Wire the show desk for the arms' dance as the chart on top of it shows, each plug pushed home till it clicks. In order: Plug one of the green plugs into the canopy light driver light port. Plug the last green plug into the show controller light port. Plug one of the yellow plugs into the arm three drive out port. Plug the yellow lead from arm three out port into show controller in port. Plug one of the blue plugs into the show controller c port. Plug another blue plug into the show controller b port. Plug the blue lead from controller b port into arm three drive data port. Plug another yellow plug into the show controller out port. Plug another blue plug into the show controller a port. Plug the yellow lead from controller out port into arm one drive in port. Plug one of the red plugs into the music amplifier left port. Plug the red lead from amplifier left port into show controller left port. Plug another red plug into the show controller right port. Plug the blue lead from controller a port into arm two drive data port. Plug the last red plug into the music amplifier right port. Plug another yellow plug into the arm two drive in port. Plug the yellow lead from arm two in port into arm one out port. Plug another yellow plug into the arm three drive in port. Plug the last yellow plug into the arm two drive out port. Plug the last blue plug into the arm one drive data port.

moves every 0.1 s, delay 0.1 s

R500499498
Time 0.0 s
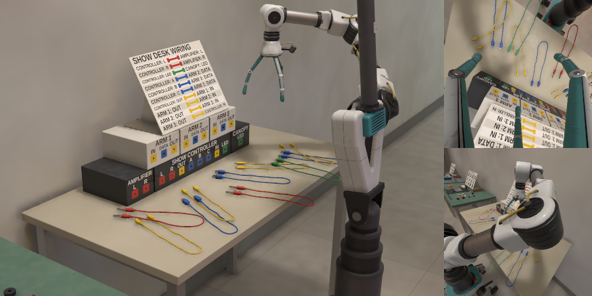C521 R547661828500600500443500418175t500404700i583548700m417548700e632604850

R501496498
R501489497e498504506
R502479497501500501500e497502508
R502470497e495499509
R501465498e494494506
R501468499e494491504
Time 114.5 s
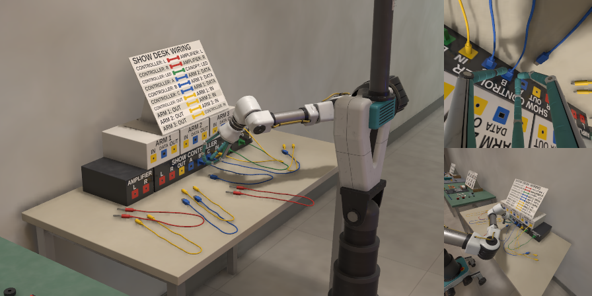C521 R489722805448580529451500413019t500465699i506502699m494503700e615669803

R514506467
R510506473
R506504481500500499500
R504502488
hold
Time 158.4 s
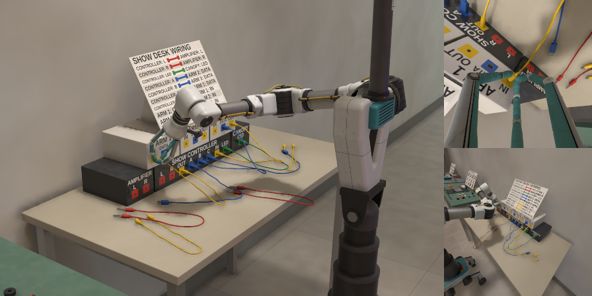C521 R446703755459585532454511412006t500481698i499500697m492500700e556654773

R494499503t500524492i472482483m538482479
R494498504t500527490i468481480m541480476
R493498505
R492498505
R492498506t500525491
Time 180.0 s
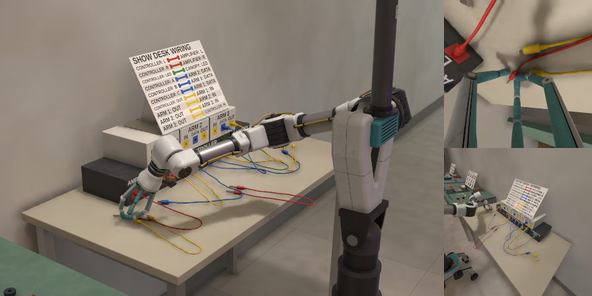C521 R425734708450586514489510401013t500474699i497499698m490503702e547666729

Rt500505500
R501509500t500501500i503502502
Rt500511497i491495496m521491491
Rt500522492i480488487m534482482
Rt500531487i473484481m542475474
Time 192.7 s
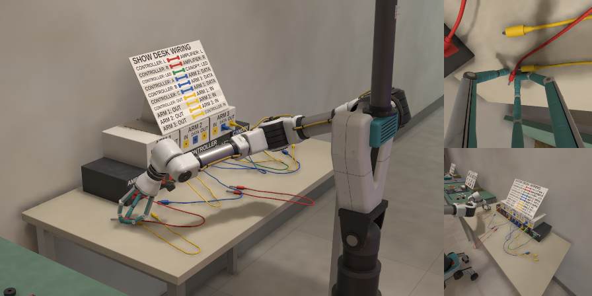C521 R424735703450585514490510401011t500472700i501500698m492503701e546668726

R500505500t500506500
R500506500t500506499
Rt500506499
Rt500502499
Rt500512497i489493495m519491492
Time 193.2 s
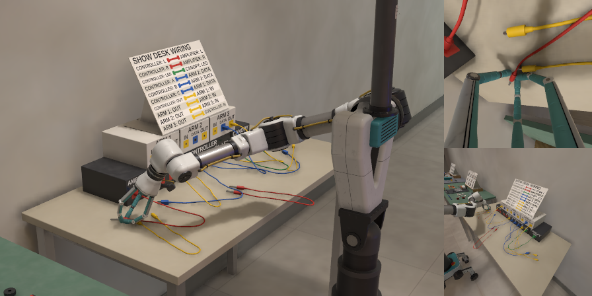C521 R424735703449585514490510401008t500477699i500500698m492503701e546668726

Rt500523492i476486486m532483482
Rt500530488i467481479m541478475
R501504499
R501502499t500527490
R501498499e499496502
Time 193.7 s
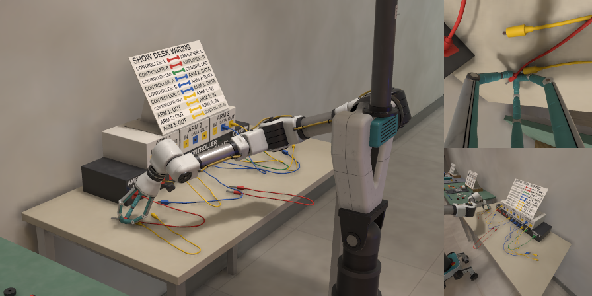C521 R424735703449585514490510401006t500481697i498500697m492500700e546668726

R501495499e499494503
R501492499
R501491499t500523492i473483483m538482479
R500492499t500517495i479486488m531486484
hold
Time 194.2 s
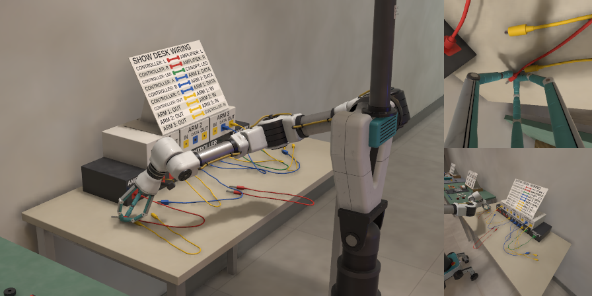C521 R424733703450585514490510401006t500481697i498501697m492501700e546666727

Rt500518495
hold
R501499499
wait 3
R502492498
R504485498
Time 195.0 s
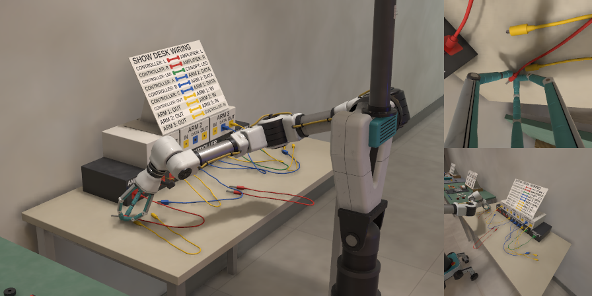C521 R424733703450585514490510401007t500481698i498500697m492500700e546666728

R513479501500501501500
R523478506499502501500
R536480513498503501500
R545482519496504501500
R552484522495505502500
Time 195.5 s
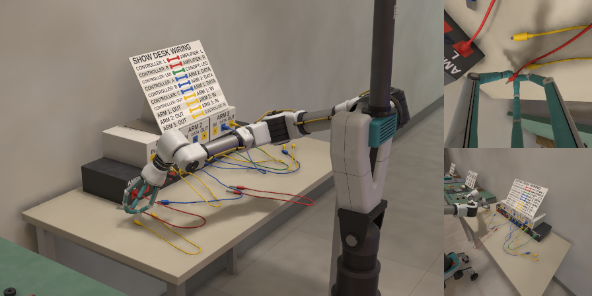C521 R432725706449585514488509401007t500481698i498500697m492500700e553665738

R556485524495506502500t500521493i476485486m535484482
R558485525494506503500t500524491i472483483m538482479
R558485525494507503500t500527490i469481480m541480476e554502540
R558487526493507503500
R557488528493508503500
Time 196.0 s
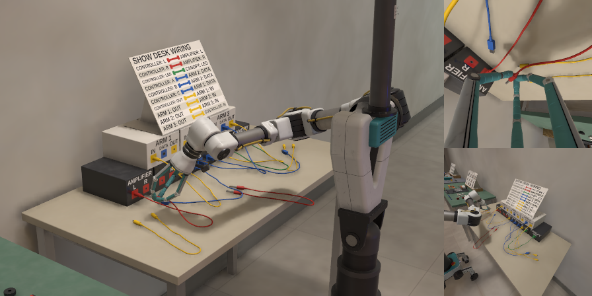C521 R452720715447584511480501402006t500481698i498501697m492500700e570667753

R556492531493508502500
R554494534493508503500
R551498538493508503500
R546501542493508503500t500519494i478485487m533485483
R534506548493508503500t500517494i480486488m531486484
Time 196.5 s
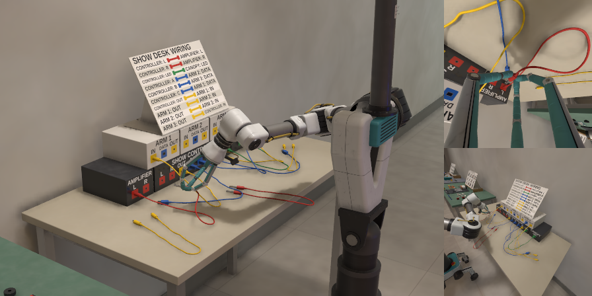C521 R475717729444582509470490405006t500481697i498501697m492500700e595668766

R519509552494507503500
R498515552494507503500
R479518547494507503500
R464519537495506503500
R457517527496505503500t500518495e472506493
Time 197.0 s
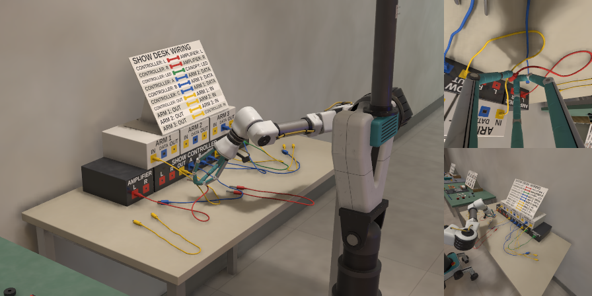C521 R479722751441581507460478411007t500481698i498501697m492501700e609668769

R457512516497504502500t500521493i476484485m535484481
R462507509498504502500t500524492i472482483m538482479
R470504506t500527490i469481481m541480476
R478503504t500524492i473483484m538482479
R487501504t500518494i480486488m531486484
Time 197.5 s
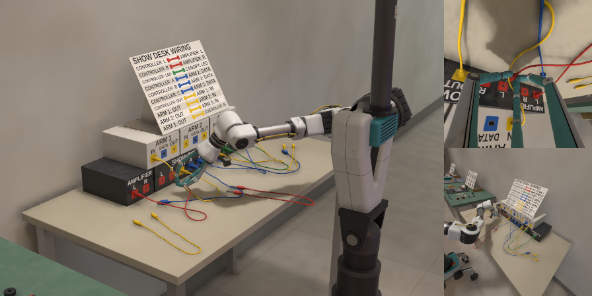C521 R463727758440579507456474414007t500481697i497501697m492500701e597670765

hold
hold
hold
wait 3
R506497495
R513494492
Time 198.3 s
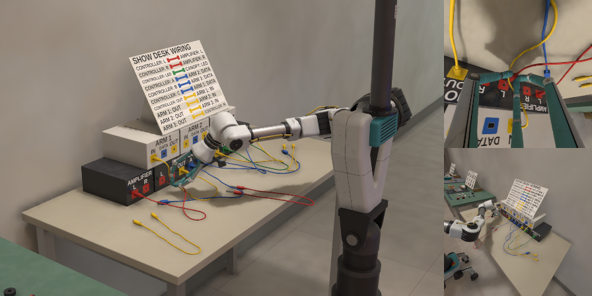C521 R461727758439579507456474414007t500481698i498501697m492501701e596670765

R521491487
R527488485
R530486482499500500500
R532484482
R531482481
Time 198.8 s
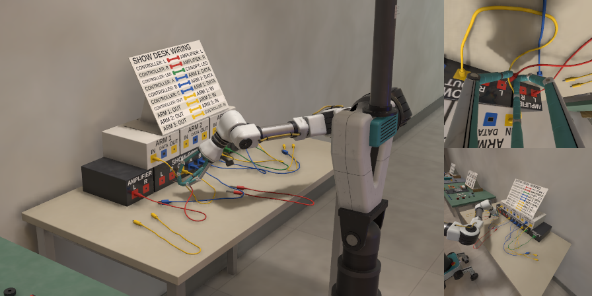C521 R470724754439579507455473415007t500481698i498501697m492501701e605670768

R531480482
R530480483
R528480483
R524482485
R519486488
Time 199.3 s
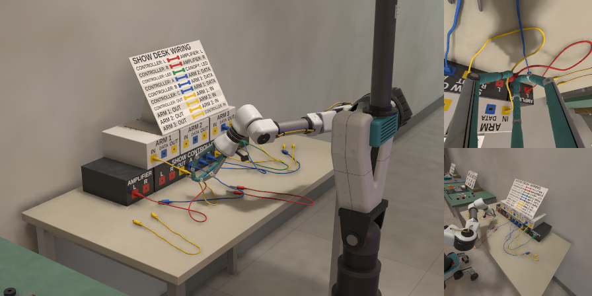C521 R481717748439579507455473415007t500481698i498501697m492501701e612668770

R512491492
hold
hold
R500498498
hold
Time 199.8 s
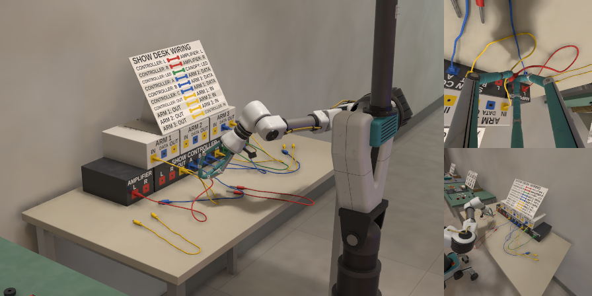C521 R486713745439579507455473415007t500481698i498501697m492501701e616666771

hold
hold
hold
hold
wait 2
R497503502
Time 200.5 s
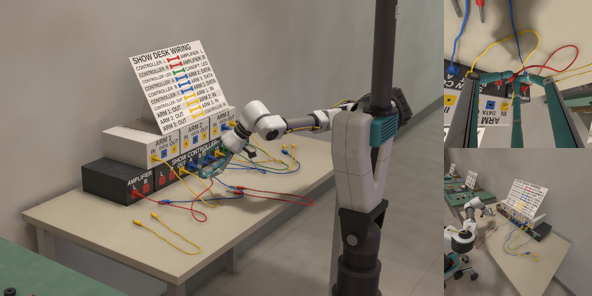C521 R486713745439579507455473415007t500481698i498501697m492501701e615666771

R492507506
R486513512
R481517516
R475519519501500500500e485504497
R470520519
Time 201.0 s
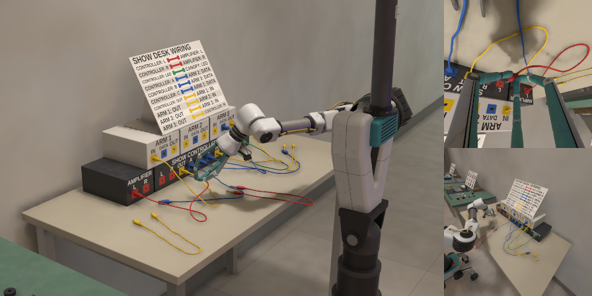C521 R481719750440579507455473415007t500481698i498501697m492501701e612668770

R465518518
R463517516
R465513513t500520494i478485487m533485483
R468510510t500518494i479486488m531486484
R474507507
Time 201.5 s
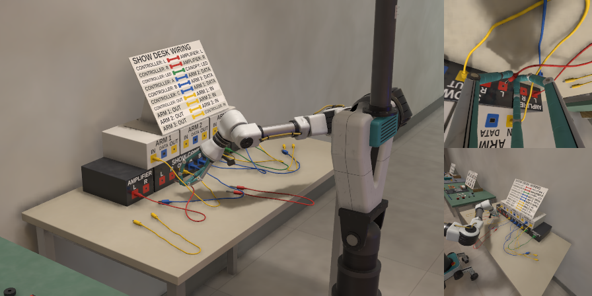C521 R466726757440579507455473414007t500481698i498501697m492501701e600670766

R481504505
R488501503
hold
hold
R500499499
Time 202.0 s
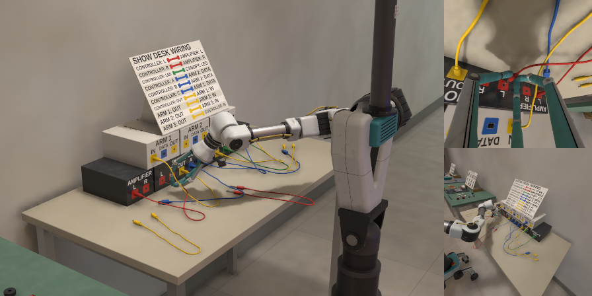C521 R461727758439579507455474414007t500481698i498501697m492501701e596671765

hold
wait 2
R498498501
R495498503500500499500
R493498504
R493498504
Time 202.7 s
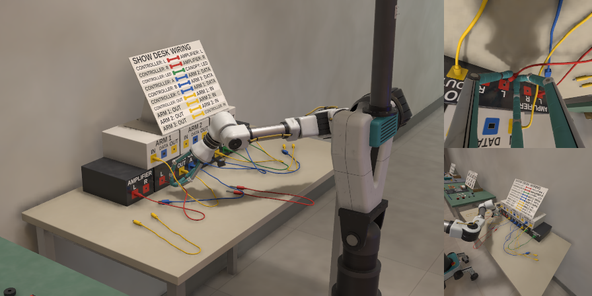C521 R459727759440580507455474415007t500481698i498501697m492501701e594670764

R494498503
R495498504
R494498503
R494499503
R493499504
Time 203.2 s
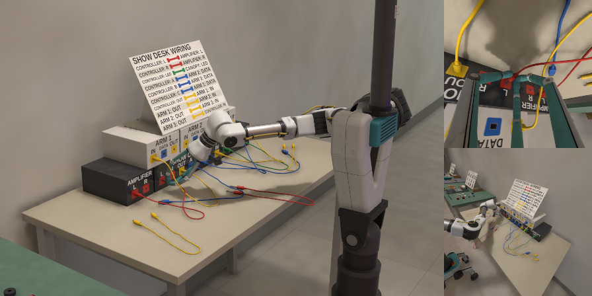C521 R457727761440580507455474415007t500481698i498501697m492501701e592670764

R493499504
R493498504
R493498505
R492498505t500521493i476484486m535484481
R491498506t500524492i472482483m538482479
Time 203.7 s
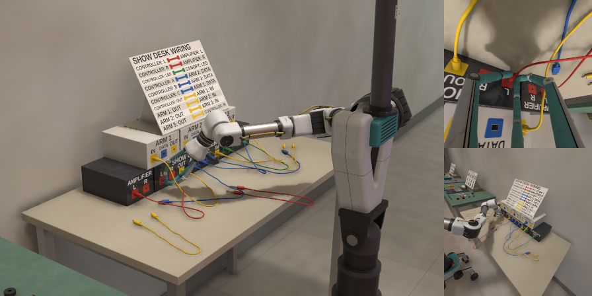C521 R454727763440580507455474415006t500481697i498501697m492501701e589669763

R492499505t500527490i469480480m541480475
R491498506m541480476
R490498507
R489498508
R489498508
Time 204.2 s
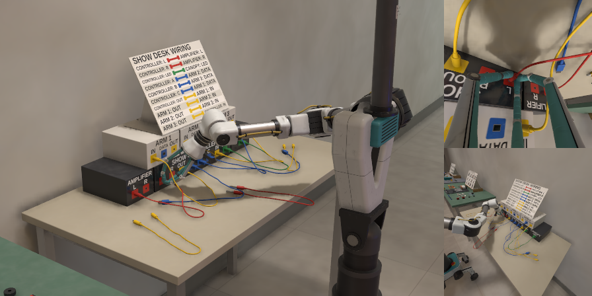C521 R452727765440580507455474415005t500482697i498502697m493501700e587669762

R491498507
R493498505
hold
Rt500525491
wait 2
R496498503
R498498501
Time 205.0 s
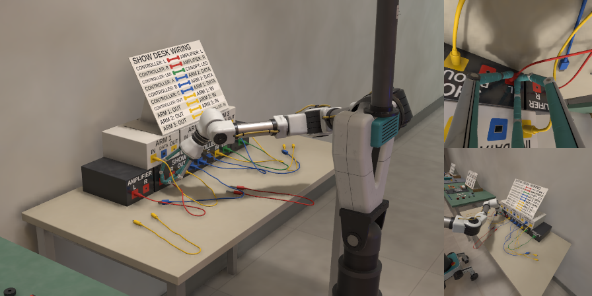C521 R451727765441580507455474415004t500483697i499502697m494502700e585668762

R501498500
R502498498
R502498498
hold
hold
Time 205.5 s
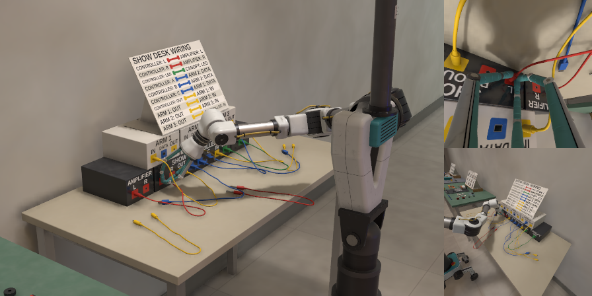C521 R451727765440580507455474415005t500482697i498502697m493501701e587669762

Rt500522492i472481483m537481478
Rt500517495i479485488m530485484
hold
Rt500489500i507501502m502502499
Rt500491499
Rt500491499
Rt500489501
Rt500493502i501499501
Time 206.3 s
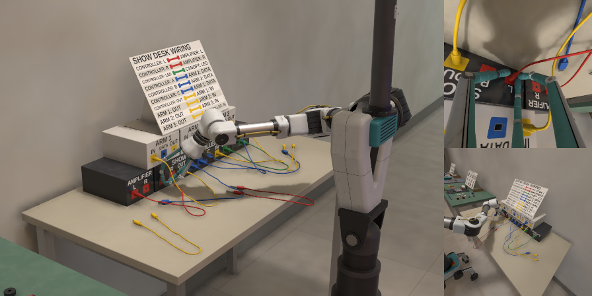C521 R451727765440580507455474415015t500471696i505504699m494504700e587669762

Rt500498502i501499501
Ri501498500
Rt500501500
Ri499498499
Ri498498499
Ri497498499
Ri497499498
Ri497499498
Ri497499498
R501497499
R504492500
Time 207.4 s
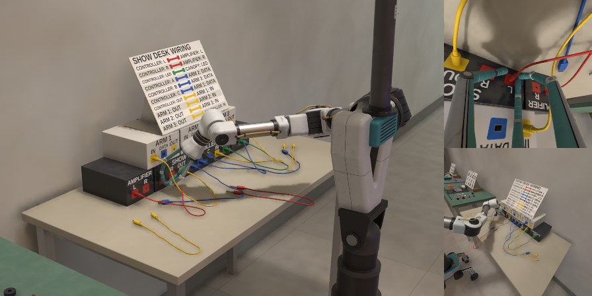C521 R452727765440580507455474414018t500467698i505503699m494504700e587669762

R509486501i498498500
R519482501i498498501e518490511
R530482501501499499500i499497502
R543486498503496498500t500499500i500500501
R553490495506494497500t500498501i500501500
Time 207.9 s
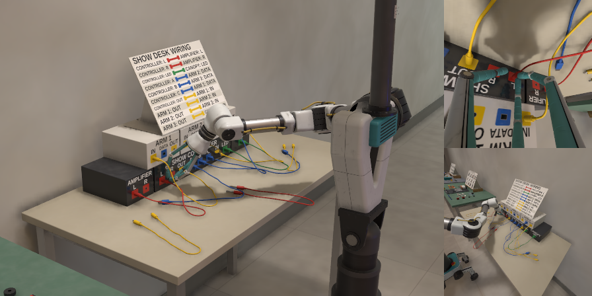C521 R458722766440580507455475414018t500467698i505502701m494503700e592666765

R560495491508492495500i500501499
R563499488510491494500i500501499
R563502486510490494500
R563504484511490494500
R563504483511490494500
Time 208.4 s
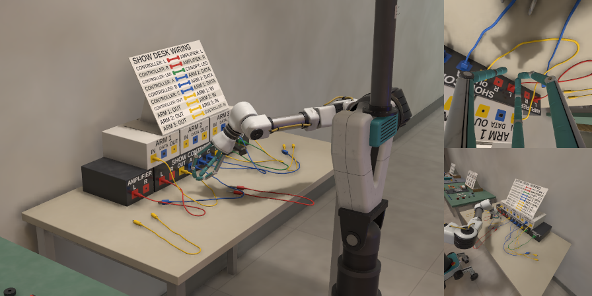C521 R485721763445582511466490407020t500465699i506503700m494504700e615663772

R563505482511490493500
R561504483510491494500
R559505484509492494500
R553504486507493495500
R546504487506494496500e536486499
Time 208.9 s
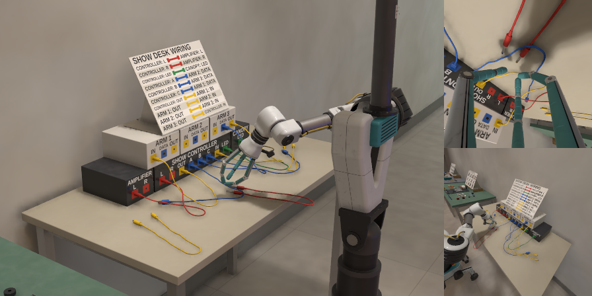C521 R511724757449585517477506403020t500465699i506503700m494504700e634659773

R536503490504496497500
R527502492
R516500495501499499500
hold
hold
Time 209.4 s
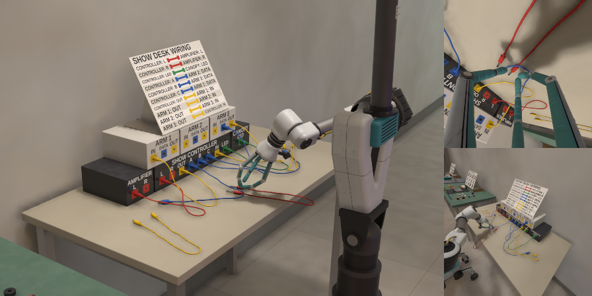C521 R521725755451585518481510402020t500465699i506503700m494504700e642656772

hold
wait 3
R506499497500501500500
R513499496500502500500
R522500494500503500500
R526500493501504500500
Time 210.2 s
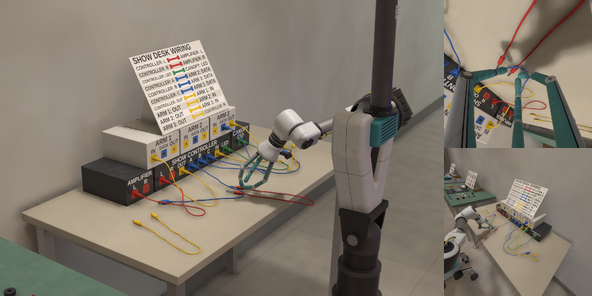C521 R524725754451585519480510403020t500465699i506503700m494504700e645655772

R528502493501505500500
R524504493501505500500
R511510495500505500500
R496514498500505500500
R486517500
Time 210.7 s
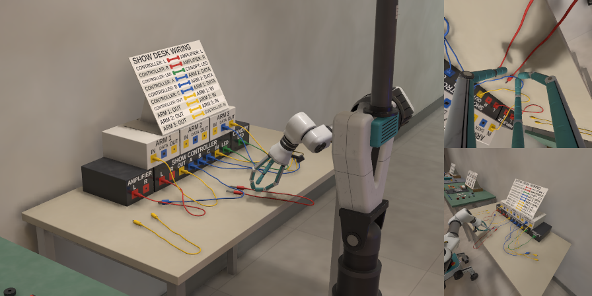C521 R533727753452585522474511404020t500465699i506503700m494504700e650655771

R483515502
R486512501
R488509501
R489505501
R489502501
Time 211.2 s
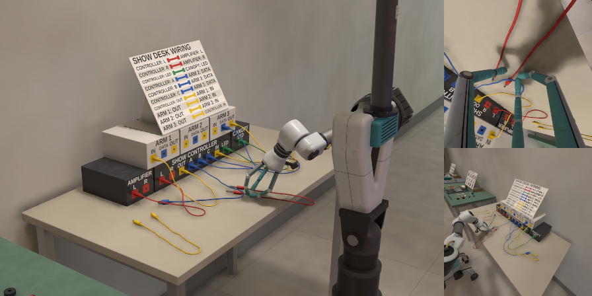C521 R527733754453585523471510405020t500465699i506503700m494504700e644660771

R488500502
R487499503i501501500
R487499503i501502500
R487499503i502503501
R487499503
